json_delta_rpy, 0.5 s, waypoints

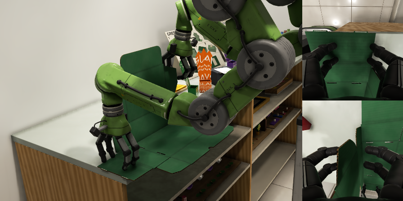R 455 -159 979, 24 -1 -97, -96 11 -24, 47, tips 18 -31 131, 18 31 131, -18 31 131, -18 -31 131. L 410 233 818, 0 0 -100, 100 -2 0, 69, tips 18 44 147, 18 -41 146, -18 -41 146, -18 43 147. Base. Camera -247 878 1297, 59 -74 -31, -79 -61 -7

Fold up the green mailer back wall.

{"right": {"position": {"x": -123.2, "y": 3.5, "z": -21.2}, "rotation": {"roll": 0.0, "pitch": -0.2, "yaw": 0.0}, "thumb": {"thumb_x": 0.0, "thumb_y": 0.0, "thumb_z": -0.3}, "index": {"index_x": 0.0, "index_y": 0.4, "index_z": 0.2}, "middle": {"middle_x": 0.0, "middle_y": 0.2, "middle_z": 0.1}, "ring": {"ring_x": 0.0, "ring_y": 0.2, "ring_z": 0.0}}, "left": {"position": {"x": -4.4, "y": -0.7, "z": -8.2}, "rotation": {"roll": 0.1, "pitch": 0.2, "yaw": 0.2}, "grip": 0.63, "thumb": {"thumb_x": 0.2, "thumb_y": -0.7, "thumb_z": 0.3}, "index": {"index_x": 0.0, "index_y": -10.8, "index_z": 0.7}, "middle": {"middle_x": 0.0, "middle_y": -9.5, "middle_z": -0.1}, "ring": {"ring_x": 0.0, "ring_y": 9.1, "ring_z": -0.2}}}
